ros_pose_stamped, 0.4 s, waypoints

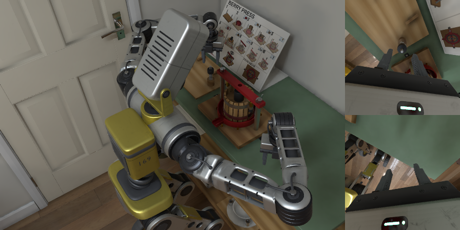R 331 -271 151, 0 0 -100, 69 -73 0, 58. L 485 325 155, 0 0 -100, 69 -72 0, 52. Base. Camera -283 -771 1198, 31 62 -72, 85 -52 -9
right_pose: {position: {x: 0.3305, y: -0.2710, z: 0.1510}, orientation: {x: -0.929, y: -0.370, z: -0.001, w: 0.002}}
right_gripper: {position: 0.0584}
left_pose: {position: {x: 0.4854, y: 0.3250, z: 0.1552}, orientation: {x: -0.928, y: -0.371, z: -0.001, w: 0.002}}
left_gripper: {position: 0.0521}
base: {forward: 0.0000, left: 0.0000, turn_left: 0.000}

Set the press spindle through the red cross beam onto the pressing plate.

right_pose: {position: {x: 0.3303, y: -0.2712, z: 0.1509}, orientation: {x: -0.929, y: -0.370, z: 0.000, w: 0.002}}
left_pose: {position: {x: 0.4834, y: 0.3245, z: 0.0946}, orientation: {x: -0.927, y: -0.376, z: 0.001, w: -0.004}}
